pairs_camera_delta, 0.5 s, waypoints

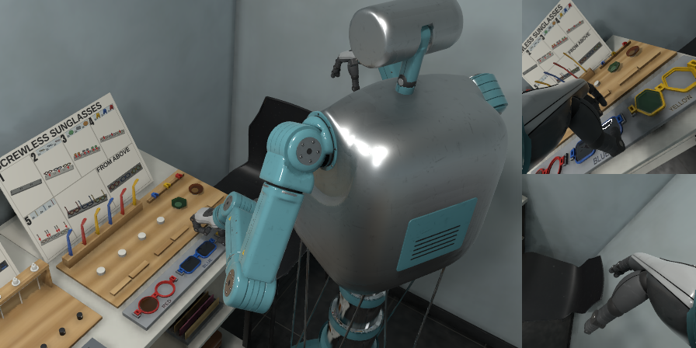R 250 -268 1808, -6 76 65, -45 -60 66, 96, tips 15 -12 123, 21 106 124, 4 106 125. L -139 173 1669, -4 72 70, 84 40 -37, 31, tips 15 -15 108, 16 -79 109, 6 -44 74. Base. Camera 1264, 7 -76 -65

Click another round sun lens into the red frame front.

R: position x=+0 y=+0 z=+0 | L: position x=-52 y=-139 z=+142 rotation rx=-3.6 ry=-1.6 rz=-0.1 grip=+1 thumb thumb_x=+0 thumb_y=+1 thumb_z=+0 index index_x=+0 index_y=+0 index_z=+0 middle middle_x=+0 middle_y=+0 middle_z=+0 | base forward=+0 left=+0 turn_left=+0.0
